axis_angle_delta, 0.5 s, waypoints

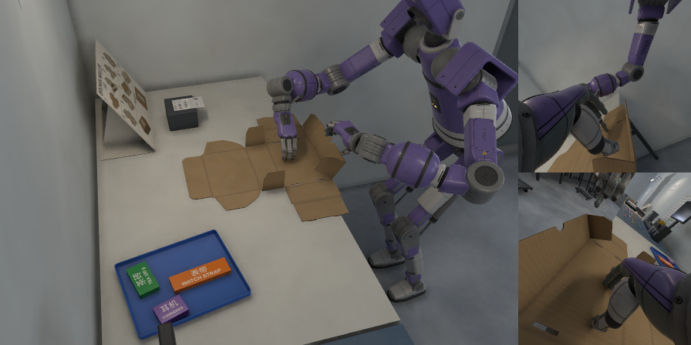R 544 -69 18, 1 -1 -100, 8 100 -1, 63, tips 15 8 124, 21 86 126, 4 86 125, -12 86 122. L 426 78 129, 9 -53 -85, -10 84 -53, 55, tips 17 -11 124, 21 -82 126, 4 -82 125, -12 -83 122. Base. Camera 1016 1231 1063, -21 -74 -64, -96 27 0

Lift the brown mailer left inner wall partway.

right position: -0.3 -0.2 -1.0; rotation: -0.93 0.36 0.07 1.7; gripper: 6.3; index: 0.0 0.1 0.0; middle: 0.1 -0.1 0.1; ring: 0.0 0.0 0.0
left position: -1.2 8.2 -1.9; rotation: -0.36 -0.11 0.93 18.7; gripper: 5.5; thumb: -0.1 0.0 0.0; index: 0.0 0.0 0.0; middle: 0.0 0.0 0.0; ring: 0.0 0.0 0.0
base: 0.0 0.0 0.0
